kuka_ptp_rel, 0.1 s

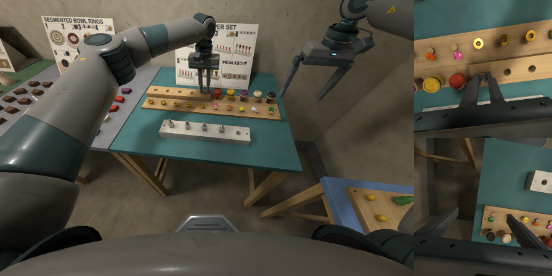R joints 111 57 -97 105 -76 97 -125, 567 -356 149, 0 1 -100, 13 99 1, 128. L joints 95 6 -93 56 -85 91 -137, 742 7 50, 0 0 -100, 13 99 0, 21. Torso joints 580. Base. Camera 130 -2 470, 59 0 -80, 0 -100 0

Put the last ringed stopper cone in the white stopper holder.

L: PTP_REL {A1 0.59, A2 -0.03, A3 0.24, A4 -0.16, A5 0.31, A6 0.59, A7 -0.10}
L: GRIP(0.4)
